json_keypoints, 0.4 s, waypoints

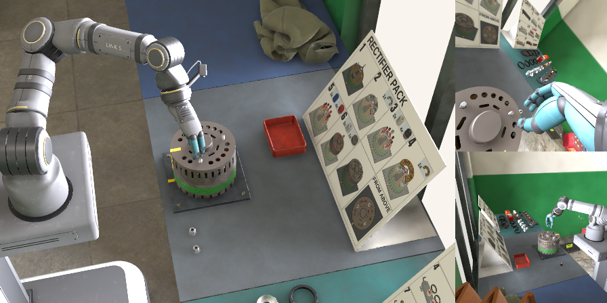R 420 -47 169, 0 0 -100, 18 -98 0, 24, tips 13 21 105, 20 57 106, 5 57 106. Base. Camera 315 -1001 1279, 12 64 -76, 98 -21 -2
{"arm": {"points": [420.4, -46.6, 289.2, 416.4, -25.6, 169.1, 424.0, -68.5, 169.2], "thumb": [12.8, 21.0, 105.0], "index": [20.4, 57.4, 105.8], "middle": [5.3, 56.9, 105.7]}, "base": [0.0, 0.0, 0.000]}

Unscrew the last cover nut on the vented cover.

{"arm": {"points": [427.7, -3.8, 286.9, 433.8, 15.8, 166.8, 421.7, -24.5, 167.0], "thumb": [12.7, 21.3, 104.9], "index": [20.4, 56.9, 105.8], "middle": [5.3, 56.9, 105.8]}}
